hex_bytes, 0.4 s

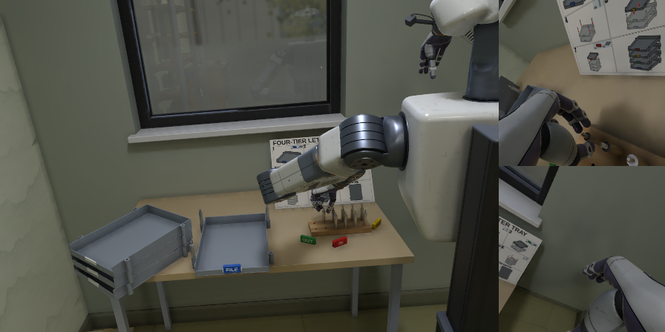R 573 208 1275, 0 100 0, 15 0 99, 96, tips 15 -12 123, 21 106 124, 4 106 125, -13 107 122, -28 104 102. L 227 680 1264, -4 100 3, 77 5 -63, 19, tips 15 -30 125, 24 -64 125, 6 -64 125, -10 -40 66, -21 -39 59. Base. Camera 761, -3 36 93, 100 8 0

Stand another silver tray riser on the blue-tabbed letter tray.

8008008008008008000008008008008008008008008008008008008008008008008018018AA800800800F828027B580180184A801800847801800800800800800800800800800
